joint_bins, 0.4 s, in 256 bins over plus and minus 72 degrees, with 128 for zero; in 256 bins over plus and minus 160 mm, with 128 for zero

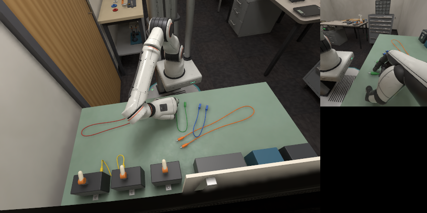R joints 34 31 82 -31 141 -156, 433 -176 32, -55 11 -83, 20 98 0, 40, tips 23 26 169, 22 113 178, 9 61 105, -14 57 94, -30 55 85. Torso joints 287. Base. Camera 927 -282 748, -56 8 -82, 27 96 -9

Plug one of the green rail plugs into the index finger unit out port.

126 127 129 134 125 135 53 129 136 124 128 128 128 128 128 128 128 128 128 128 128 128 128 128 128 128
